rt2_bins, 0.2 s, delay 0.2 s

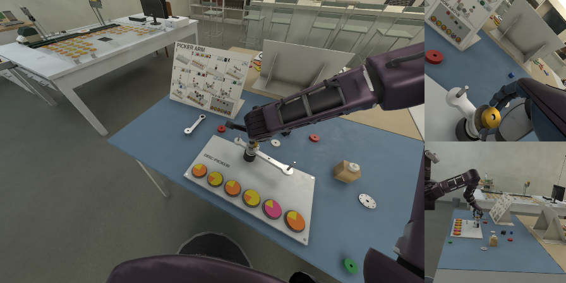R 470 -74 107, -1 0 -100, 93 -37 -1, 36, tips 13 15 105, 20 63 105, 5 63 106, -8 34 55, -18 33 47. Base. Camera 126 13 511, 62 12 -78, 19 -98 0

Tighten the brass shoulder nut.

0 128 128 128 127 127 209 141 128 128 128 128 128 128 128 128 128 128 128 128 128 128 128 128 128 128
